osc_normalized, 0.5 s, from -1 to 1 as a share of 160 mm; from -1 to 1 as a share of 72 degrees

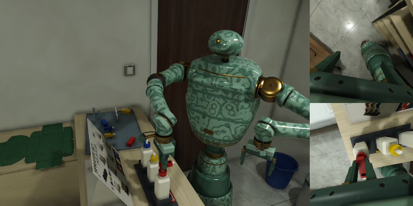R 573 -25 1062, 0 0 -100, -58 -82 0, 19. L 270 282 991, 0 0 -100, 0 -100 0, 110. Base. Camera 1215 376 1694, -74 -52 -42, -58 82 1

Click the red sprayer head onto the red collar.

[0.000, 0.002, -0.048, 0.001, 0.002, 0.000, 0.33, 0.000, 0.000, 0.000, 0.000, 0.000, 0.000, -1.00, 0.000, 0.000, 0.000]
